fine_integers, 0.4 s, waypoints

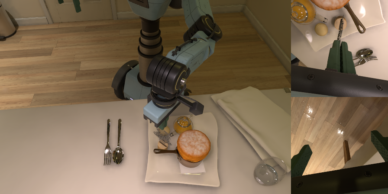R 400 -105 284, 0 0 -100, 0 100 0, 110. L 550 503 162, -1 -1 -100, 100 -1 -1, 2. Camera 825 687 684, -47 -43 -77, -65 76 -2
39954,-10458,28354,0,31415,1,11000,55034,50269,16216,22360,22064,-241,186

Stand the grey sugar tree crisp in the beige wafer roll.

39955,-10472,28352,4,31414,3,11000,55032,50541,15877,22363,22068,-204,515
